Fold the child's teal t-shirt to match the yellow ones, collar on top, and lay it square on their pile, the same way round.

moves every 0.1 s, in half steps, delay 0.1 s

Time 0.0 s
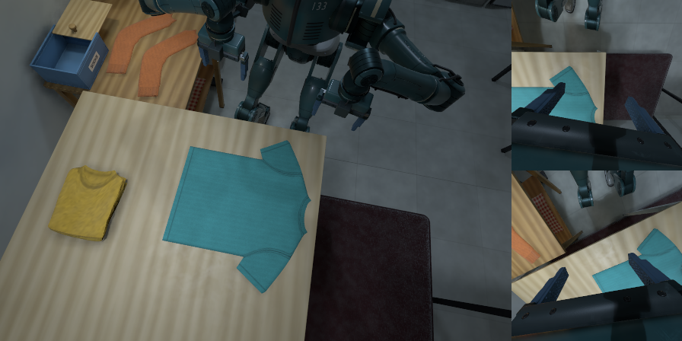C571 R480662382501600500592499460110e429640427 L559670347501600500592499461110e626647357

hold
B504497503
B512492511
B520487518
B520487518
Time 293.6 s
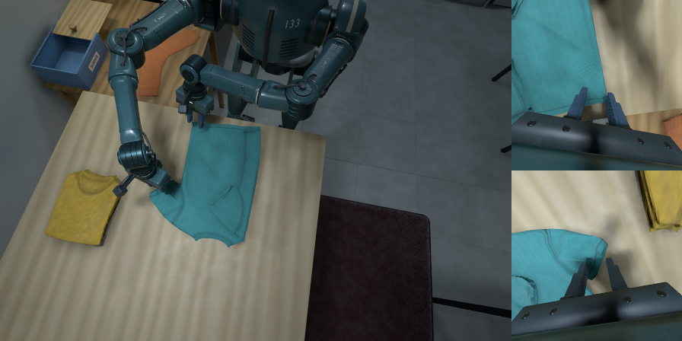C571 R425710307495600492409499542034e415647385 L451706362487596477412499547034e530648349

L483524518500492500500
L486522515500492500500
L492516508
L495510503500498500500
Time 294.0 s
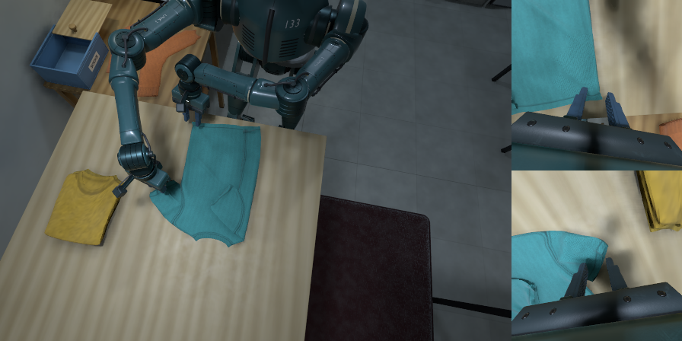C571 R425710306496600492410500543034e415647384 L448711365488597476409499541034e525651353

L498504501
hold
hold
R500504500500502500500 L502502501500498500500
R500508500 L502506501
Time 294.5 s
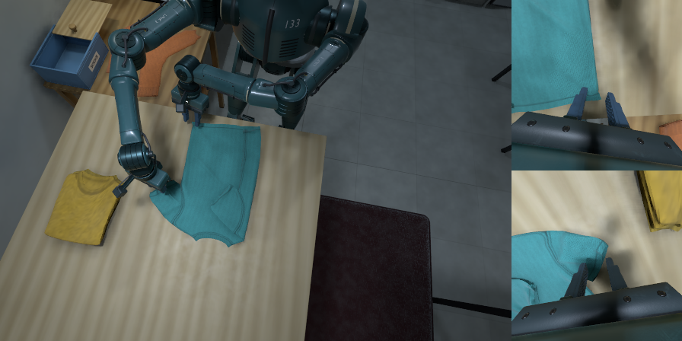C571 R425710306495600492410500543034e415647384 L448712366489596476409499541034e524652353

R500514500502504501500 L502514501502496501500
R499520502502504499500 L502518501502494499500
R498522501502504499500 L502520501502494499500
R495522503502504499500e502506499 L499520502502494499500
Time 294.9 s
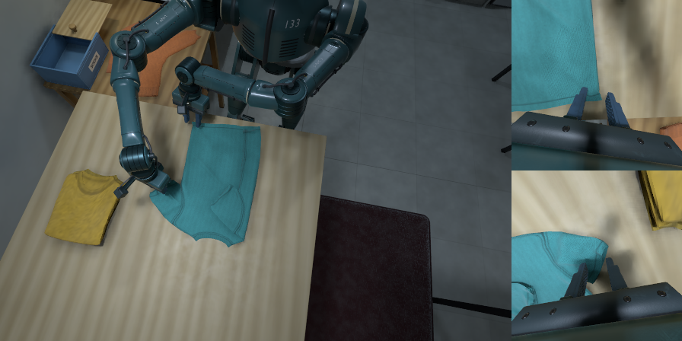C571 R425713307496600493411499545034e416649383 L448714366489597477408499538034e524653353

R497522503502504499500 L499520502502494499500
R499520502 L501518502502494499500
R499516502500504500500 L501514502502496501500
R499510502 L500510500502498501500
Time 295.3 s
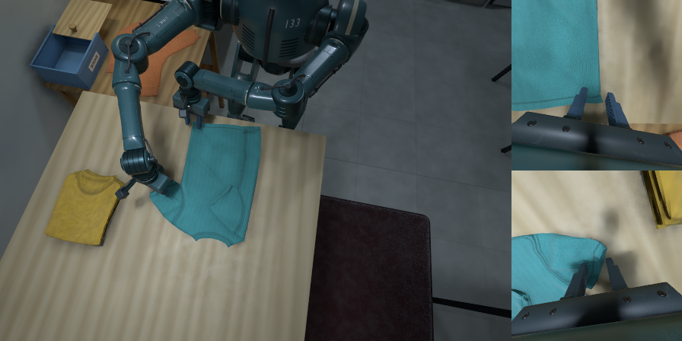C571 R424717307496600494412500547034e416650383 L448718366492597478406500534034e523655354

R499506502
hold
hold
hold
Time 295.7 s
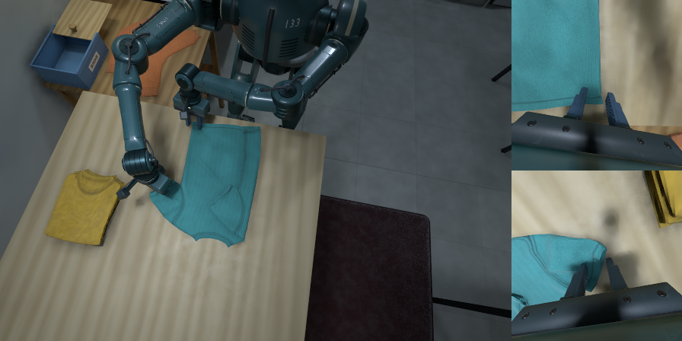C571 R424719307496600494413499549034e416651383 L448720366492597479406499533034e523656354

R500502500 L500502500
R500504500 L500504500
R500506500 L500506500
R501506498 L501506498
R501508498 L501506498
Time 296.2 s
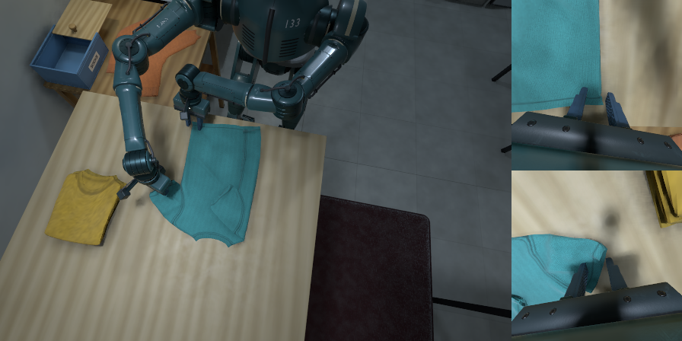C571 R424720307496600494413499549034e416651383 L448720366492597479406499533034e523656354

R500508500 L499506498500498500500
R500508500 L499506498
R500508500502500501500 L501506498
L501508498
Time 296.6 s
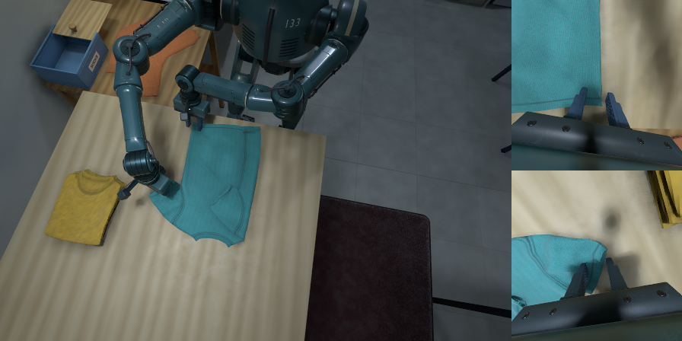C571 R424720307496600494413500549034e416652383 L448721366492597479405499533034e523657354

hold
hold
R500508500500500500490 L500506500500500500466
R500508500500500500490
R498508501502500501490
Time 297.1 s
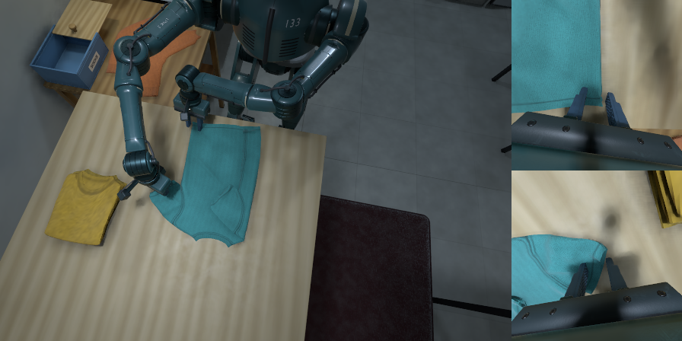C571 R425720307497600494412500548026e416652383 L448721366492597478405500532028e523657354

R495508503502500501490 L498506499
R498508501502500501490
R498510501502500501493
R498508501502500501494
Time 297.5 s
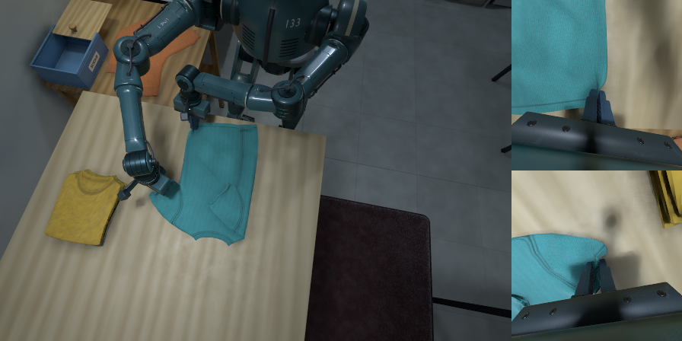C571 R425720307497600494412500548012e417652383 L448721366492597478405499533003e523657354

hold
hold
hold
R498510501
hold
R498508501
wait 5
R498510501
hold
R498508501
hold
hold
hold
R498510501
hold
R498508501
hold
hold
hold
R498510501
hold
R498508501
L498508499
hold
R498510501
L500506500
hold
R498508501
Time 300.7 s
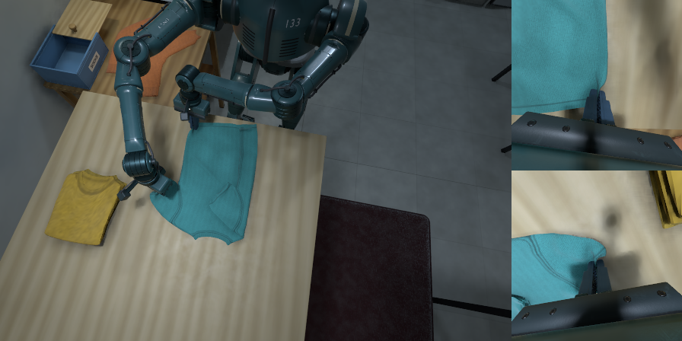C571 R425720307497600494412500548004e417652383 L448721366492597478405499533003e523657354

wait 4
L500508500
R498510501
hold
L500506500
R498508501
hold
L498508499
hold
L500506500
R498510501
hold
hold
R498508501
L500508500
hold
hold
R498510501 L500506500
hold
hold
R498508501
R498506501499500502500 L500504500
R499500502 L500502500502500501500
R500494500501498504500 L500500500501500502500
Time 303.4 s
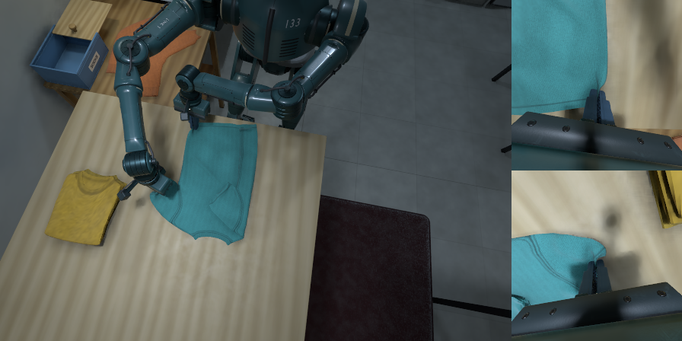C571 R425720307497600494412500548004e416652383 L448721366492597479405499533003e523657354

R500486500501496504500 L500496500501498502500
R504478499499496504500 L502492501501496504500
R506474500499496504500 L502488501
R509472498499494504500 L504486499501498504500
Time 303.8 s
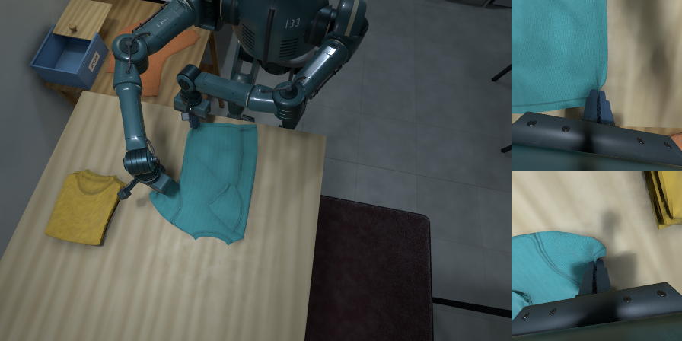C571 R425717307494600494411498546004e416650383 L448720366490597479405496531003e524657353

R511468499498492506500 L505486497503496505500
R513466497500492506500 L505484497502496507500
R515466498500492506500 L506484500502496507500
R519468497498492506500 L508486500503496505500
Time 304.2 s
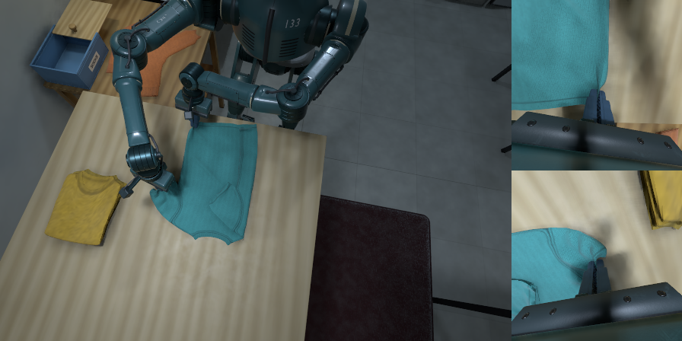C571 R428709307490599493409494541004e417645383 L450716365486597480405492529003e528655351

R524468496498492508500 L508488500503494505500
R526470494498492508500 L511488499500494506500
R531470494498490506500 L513488497502494507500
R533472494500490506500 L515488498502496507500
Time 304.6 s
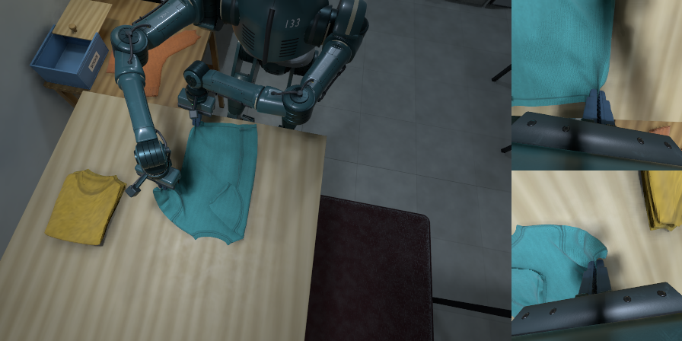C571 R432703306486599491407490536004e419642382 L451714365483597481404488525003e530654349

R537476493500492506500 L515490498503496505500
R537480493498492506500 L515492498503496505500
R539482494498492506500 L515492498502496507500
R539486494498492508500 L517492498502496507500
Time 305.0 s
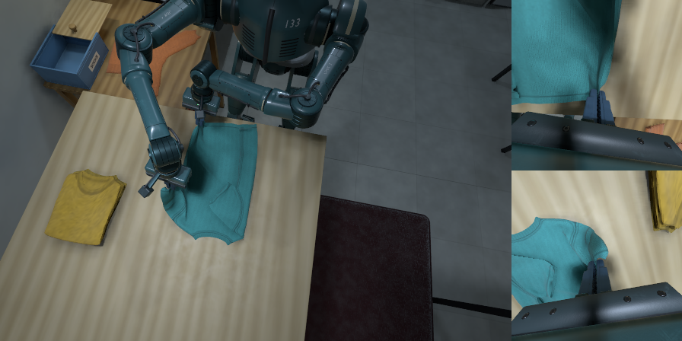C571 R440698304482598489406486530004e423639380 L454712365479596482404483522003e535654346

R544486491498492508500 L519494499502494507500
R544488491498492506500 L519496497503494505500
R546492491498492506500 L518496496503496505500
R543496493498490506500 L518498496502496507500
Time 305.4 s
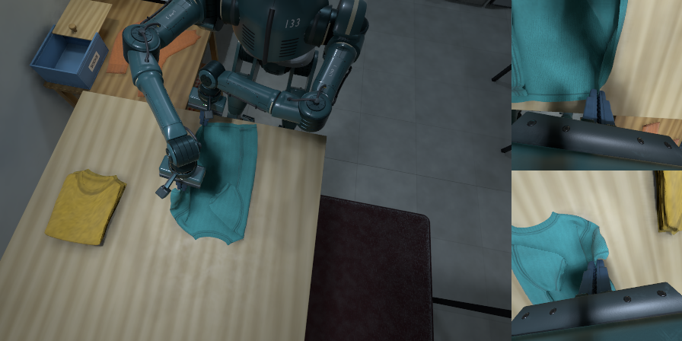C571 R449695303478597487405482525004e429637377 L458710364475595483404479518003e540654344

R541498492500490506500 L517500498500496506500
R537502491500492506500 L515502500501496504500
R537508491498492508500 L513504497503494505500
R537512493498492508500 L513506497502494507500
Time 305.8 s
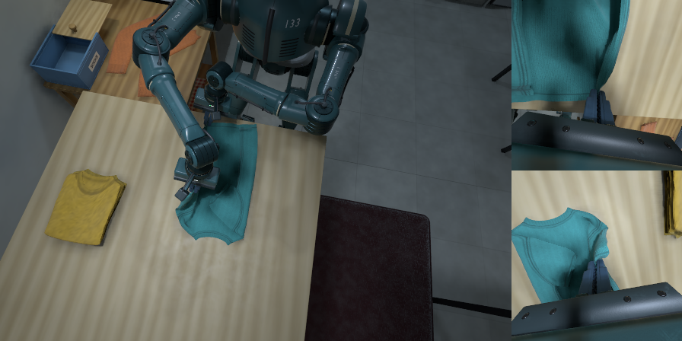C571 R458695301474595485404477519004e435637375 L462710364472594483405474515003e545654342

R535512495498492506500 L513506497502496507500
R533512494498492506500 L513508499502496507500
R531514494498490506500 L511508499502496507500
R531516494498490506500 L511508499502496507500
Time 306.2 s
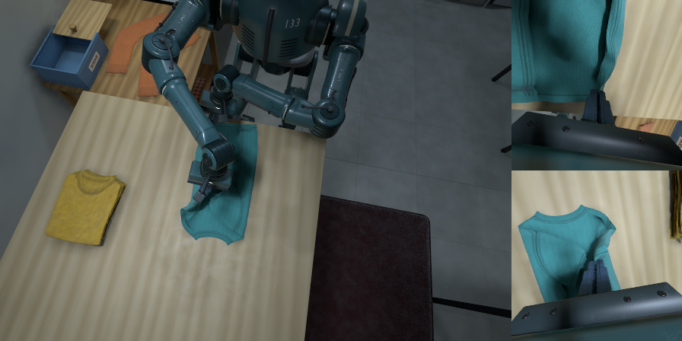C571 R465698300471594482405473513004e441638373 L464712364468593484406469511003e549656340

R530520495498492506500 L511508499502496507500
R528522495498492508500 L511508499503494505500
R526526494498492508500 L510508501503494505500
R524526496498492506500 L508510500500496506500
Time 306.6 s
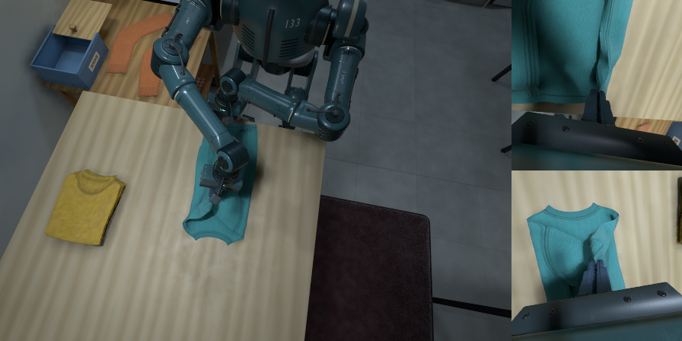C571 R471702299467592479406468507004e446640371 L466713363464592484407465507003e553658339

R519528497498492506500 L506512500502496507500
R517528498498490506500 L504512499502496507500
R513528497498492508500 L504512499503494505500
R511528497498492506500 L504510501501496504500
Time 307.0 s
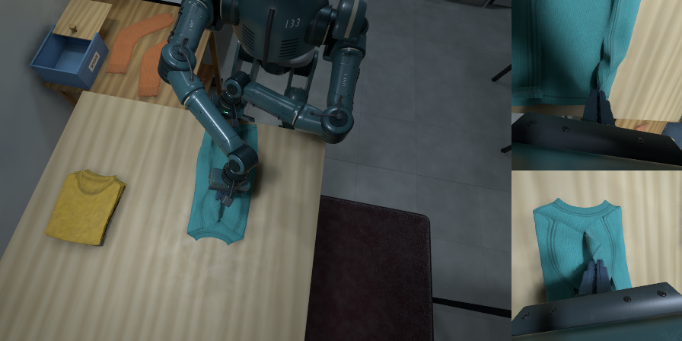C571 R475709298464590476407463501004e451643369 L468716363460590484408460503003e557662338

R511528499498492506500 L504510501500496506500
R506526500498494506500 L502510499500496506500
R506522500499494504500 L502510499503496505500
R502518499499496504500 L502508501
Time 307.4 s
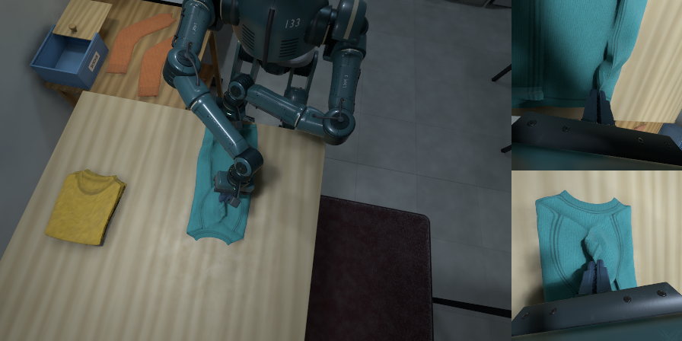C571 R477714298462588473408460498004e453646369 L468718363458589484410457501003e558664338

R502516501499496502500 L501506502501498502500
R502512501499496502500 L500504500
R500508500
R500506500 L500502500
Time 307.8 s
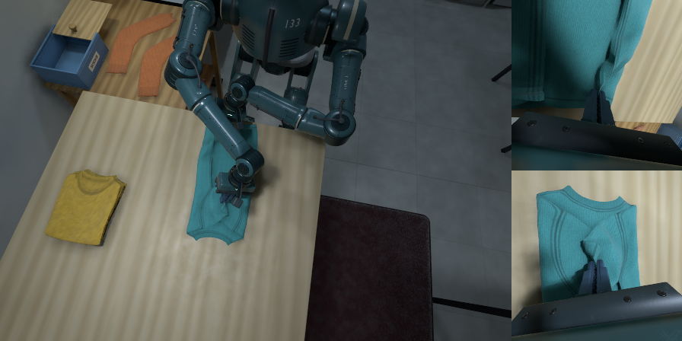C571 R477716298461588472409458495004e454647369 L469719363456589484410456499003e560665338

L500502500
hold
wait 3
R500498500 L502498501499500502500
R501496498502500501500 L501494502
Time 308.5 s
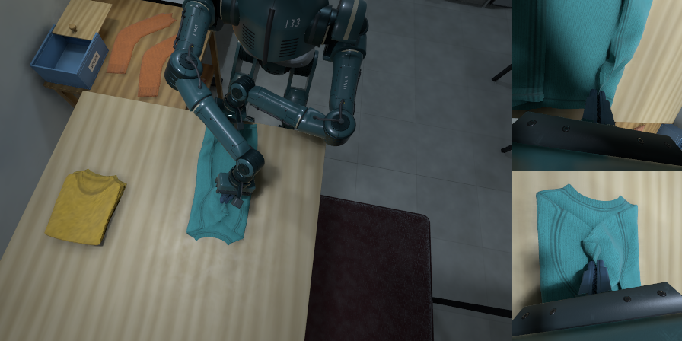C571 R477717298461588472409458495004e454648368 L469719363456589484410456499003e560665338

R502494499502498501500 L503492505
R502492499502496501500 L505490505499502502500
R502490499 L506492508499504502500
R505492497502498501500 L506494508498504501500
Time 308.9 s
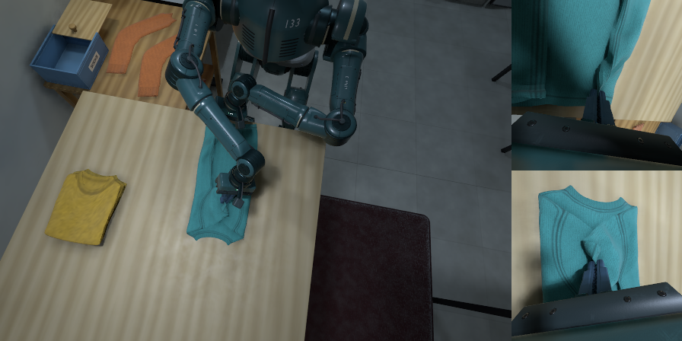C571 R478716297461588472410458493004e454647368 L469718364455588484411455500003e560665338

L508498508498504501500
R504500499502496501500 L509500506
R506502500 L509502506499504502500
R507502498 L509506506499504502500
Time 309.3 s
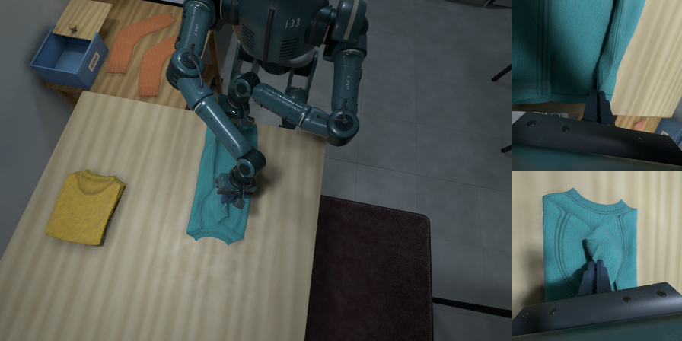C571 R478715297461588472410458491004e455647368 L471717366454587484411454503003e562665338

R505504497 L507506506
R502504499 L505504503498502501500
L501502502
L500502500500500500500
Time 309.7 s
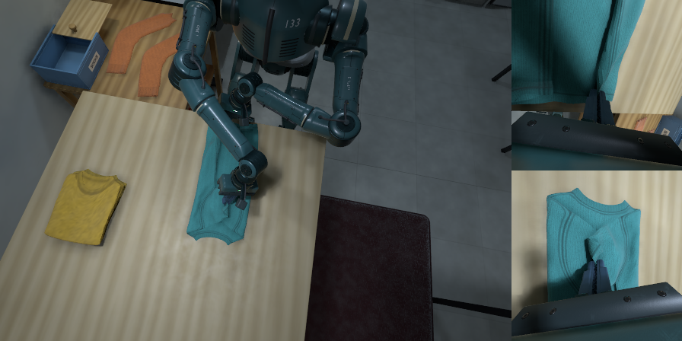C571 R480715297461588472410458491004e456648368 L472718367453587484412453506003e563665338

hold
L500500500
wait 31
R494496500500500500532 L494496500500500500533
R490492499 L489492501
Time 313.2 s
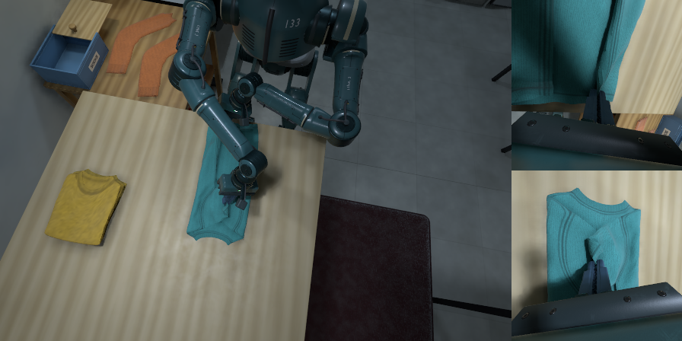C571 R480715297461588472410458491004e456648368 L472718367453587484412453506003e563666338

R487490501 L487488501
R489490501 L489488501e490488499
R494490500 L493490502
R498492501 L499492502
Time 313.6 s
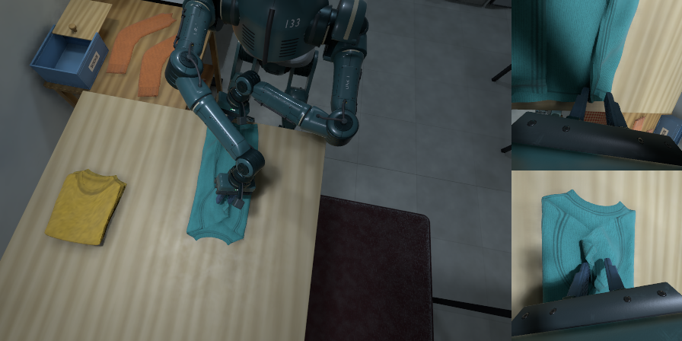C571 R477714297461588472410458491033e454646369 L470716367453587484412453506034e561664338

R502494501 L502494501
R502496501 L502494501
R504494501498498499500 L503492503498504499500
R505490503 L507486504
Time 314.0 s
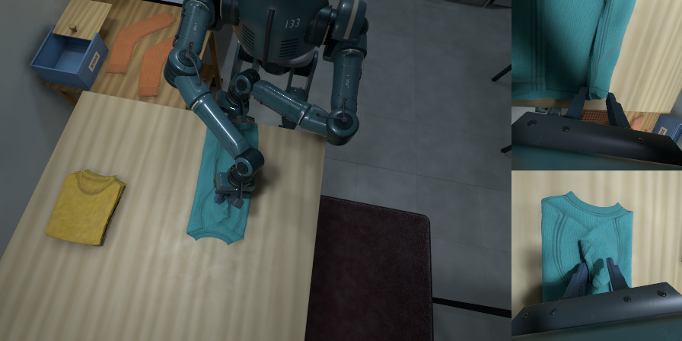C571 R477712297461588472410458491036e454646369 L470715367453587484412453506036e561663338

R507486506499498498500 L509482504498506499500
R511484507501496496500 L512478503496506499500
R509482506501494496500 L514478502494508498500
R507480506499494496500 L516476500497510497500
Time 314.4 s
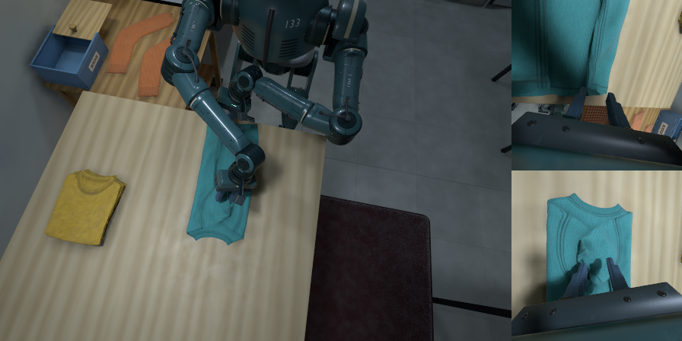C571 R479710298463588471409459489036e452643369 L472711368452587484412453510036e562661337

R505482505500494494500 L520478495497510497500
R503482503500492492500 L523480490495510497500
R498484499498490491500 L528482480494512498500
R491486496498488491500 L532480471494514498500e549478496
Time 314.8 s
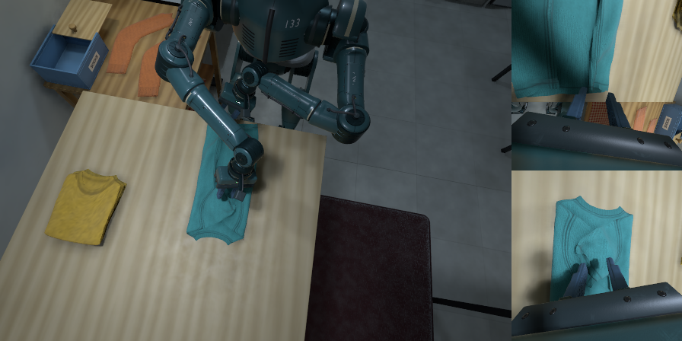C571 R480705299470590468408464484036e447640371 L477706367453587484412456519036e568656337

R481486493499488489500 L536480458495514497500
R474486489499488489500 L539480446493514496500
R467490485499486489500 L541482438493516496500
R465490483499486489500 L542484433493516496500
